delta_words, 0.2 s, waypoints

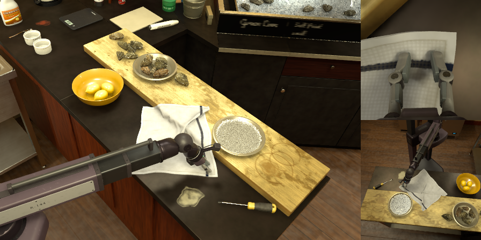R 185 1118 817, 57 82 7, 11 0 -99, 24. Camera 1093, 5 72 69, 100 -6 0

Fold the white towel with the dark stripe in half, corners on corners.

R right 2 up 4 near 1 tipright 2 close 1
